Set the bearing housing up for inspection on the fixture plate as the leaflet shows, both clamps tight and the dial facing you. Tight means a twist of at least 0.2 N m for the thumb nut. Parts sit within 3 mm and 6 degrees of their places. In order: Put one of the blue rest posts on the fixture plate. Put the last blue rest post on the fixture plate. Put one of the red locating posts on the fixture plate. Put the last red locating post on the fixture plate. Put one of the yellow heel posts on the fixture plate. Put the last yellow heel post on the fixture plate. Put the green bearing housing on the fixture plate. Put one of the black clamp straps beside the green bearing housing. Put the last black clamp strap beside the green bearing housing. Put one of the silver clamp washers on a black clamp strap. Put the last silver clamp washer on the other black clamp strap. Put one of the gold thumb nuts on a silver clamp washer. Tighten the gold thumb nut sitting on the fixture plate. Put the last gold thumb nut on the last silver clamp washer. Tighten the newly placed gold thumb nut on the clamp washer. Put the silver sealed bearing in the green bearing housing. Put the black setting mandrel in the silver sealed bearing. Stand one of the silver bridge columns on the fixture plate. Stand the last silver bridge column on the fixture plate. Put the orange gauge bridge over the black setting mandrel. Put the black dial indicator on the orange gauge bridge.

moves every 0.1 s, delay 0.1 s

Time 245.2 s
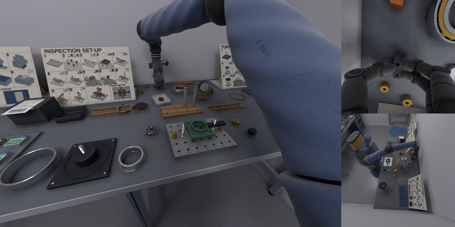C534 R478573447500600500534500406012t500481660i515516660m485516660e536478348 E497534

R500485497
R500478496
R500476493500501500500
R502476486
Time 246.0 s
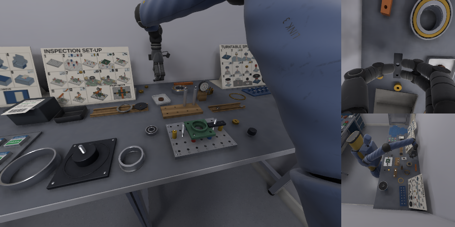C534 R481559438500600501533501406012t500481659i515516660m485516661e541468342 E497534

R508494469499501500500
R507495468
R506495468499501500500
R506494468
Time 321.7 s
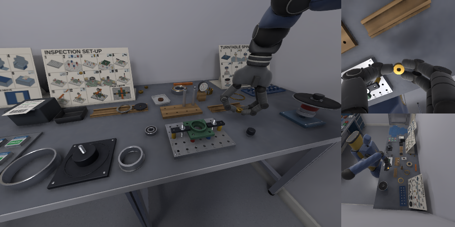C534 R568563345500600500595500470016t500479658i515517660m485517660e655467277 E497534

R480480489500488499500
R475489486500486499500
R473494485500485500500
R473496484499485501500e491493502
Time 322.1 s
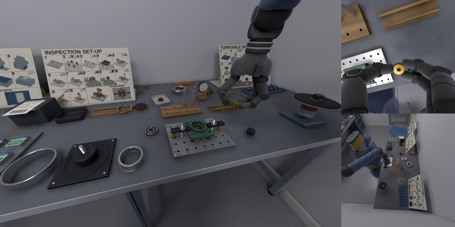C534 R560554341501600500599499489016t500479658i515517660m485517660e649461276 E497534

R474497484499486501500
R472498484500488500500
R471499485500490500500
R473501486500493501500
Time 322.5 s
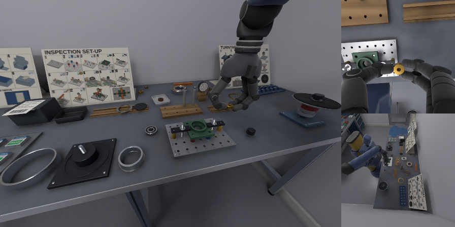C534 R551553336501600500600499508016t500479658i515517660m485517660e644456277 E497534

R477505488499496501500e497504515
R484509492e502512521
R490512495
R495511497500500501500
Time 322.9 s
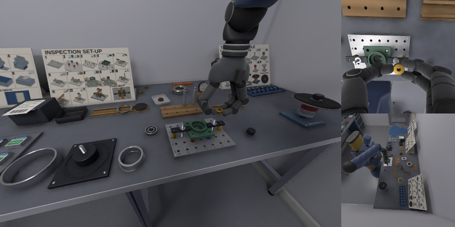C534 R540554331501600500599499517016t500479658i515517660m485517660e640456284 E497534

R497507497
hold
hold
hold
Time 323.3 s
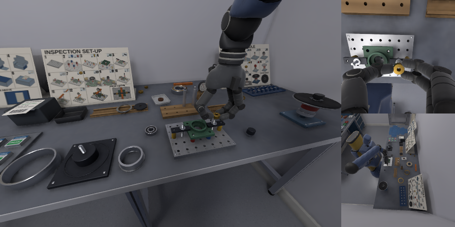C534 R538558329500600500599500517016t500479658i515517660m485517660e640458286 E497534

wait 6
R499499500
hold
R499500500
hold
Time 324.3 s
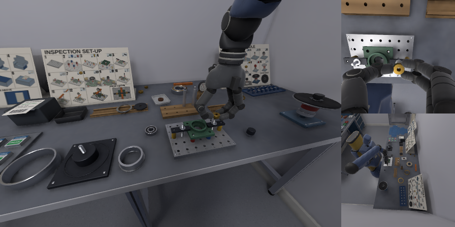C534 R538559330500600500599500517016t500479658i515517660m485517660e640458286 E497534

R500500499
R500500499
R499501499
hold
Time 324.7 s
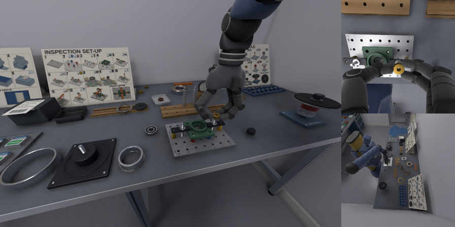C534 R539559330500600500599500517016t500479658i515517660m485517660e641458287 E497534

R499500499
R499500499
R499501499
R499501499
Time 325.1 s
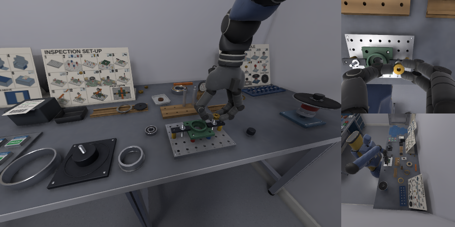C534 R538560330500600500599500517016t500479658i515517660m485517660e641458287 E497534

R499501499
R499501499
R499501499
R500501499
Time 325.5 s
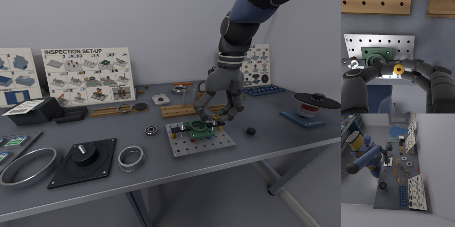C534 R538561330500600500599500517016t500479658i515517660m485517660e641459288 E497534

hold
R499500499
R499501499
hold
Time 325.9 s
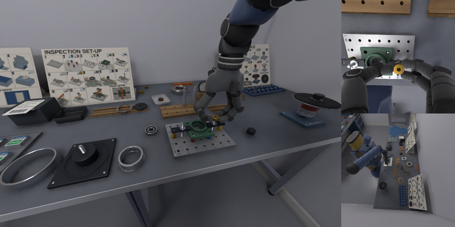C534 R538561330500600500599500517016t500479658i515517660m485517660e641459288 E497534

R500500499
R499500499
hold
hold
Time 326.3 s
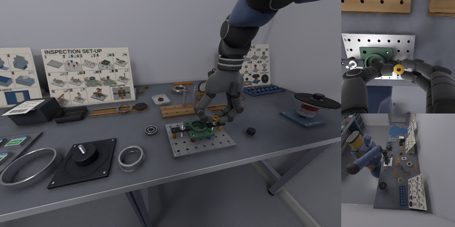C534 R538562330500600500599500517016t500479658i515517660m485517660e641459288 E497534

hold
Ri500496498m500498500
hold
hold
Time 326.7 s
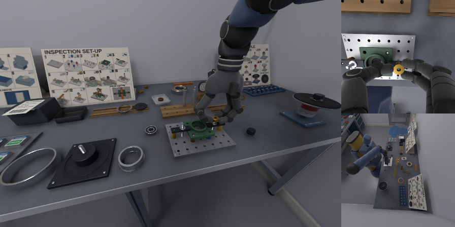C534 R538562330500600500599500517016t500479658i515517660m485517660e641459289 E497534

hold
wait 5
R499500500
hold
R499500499
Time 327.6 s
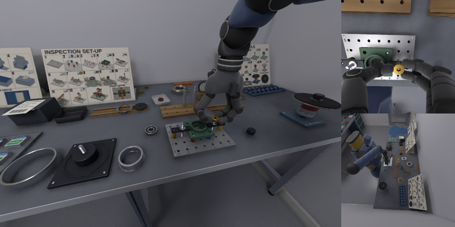C534 R538563330500600500599500517015t500479658i515517660m485517660e641460289 E497534

R499498499
hold
hold
hold
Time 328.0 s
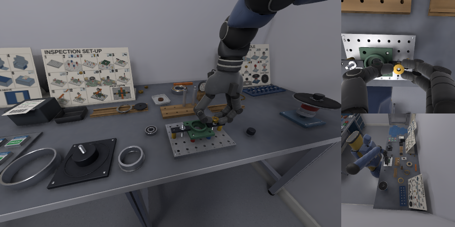C534 R538563330500600500599500517016t500479659i515517660m485517660e641460289 E497534

hold
hold
hold
Rm500497498
hold
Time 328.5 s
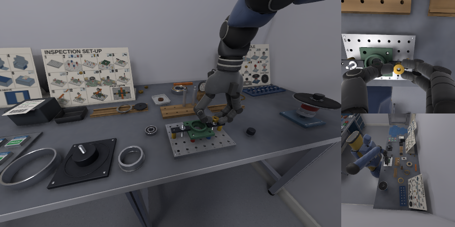C534 R538562330500600500599500517016t500479659i515517660m485517660e641460289 E497534

hold
hold
R500499499500504500500
R500500500500516500500
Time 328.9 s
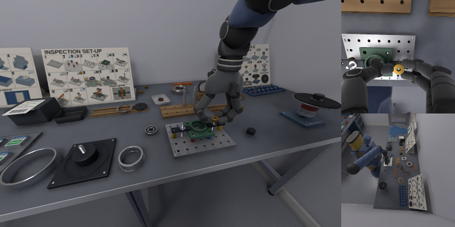C534 R538562330500600500599500516015t500479659i515517660m485517660e641460289 E497534

R499500500500528500500
R499499500500533500500
R499499500500534500500
R499500500500534500500
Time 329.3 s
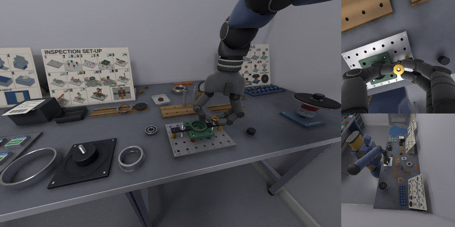C534 R539563330500600500597500477015t500479659i515516660m485517660e642461290 E497534

R499500500500534500500
R500500500500534499500
R500499501500534499500
R500499501500534500500
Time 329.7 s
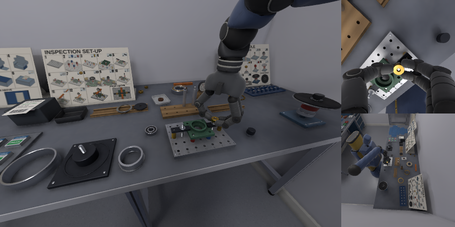C534 R539563330500600500574500433015t500479658i515516659m485517660e642463292 E497534

R500500500500533500500
R500500500500533500500
R500500500500534500500
R500499500500534500500
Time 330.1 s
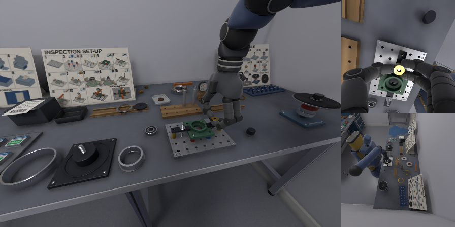C534 R539563331500600500540500408015t500479658i515516659m485519660e643465294 E497534

R500499500500534500500
R500500500500534500500
R500500500499534500500i500498499m500494498
R500499500499534500500
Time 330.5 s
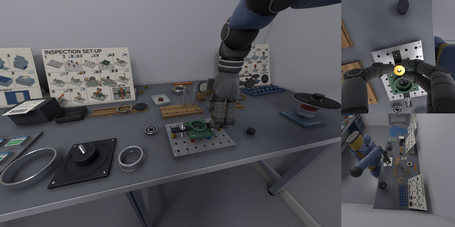C534 R539563331500600500485500401015t500480658i515516659m485519660e644466295 E497534

R500499500500534500500
R500500499500534499500
R500499499500534499500
R500499500500534500500
